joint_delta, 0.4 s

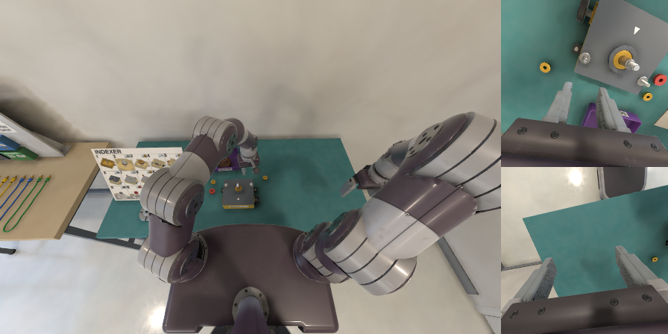R joints 45 -7 35 111 0 41 -45, 267 -393 305, 0 0 -100, 0 100 0, 94. L joints -24 36 39 70 0 36 36, 460 8 141, -1 0 -100, -20 98 1, 40. Torso joints 867. Base. Head 0 57. Camera 12 -2 869, 54 0 -84, 0 -100 0

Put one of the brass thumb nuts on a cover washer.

R500500500500501501499500 L430704414322501553518500 B500500500
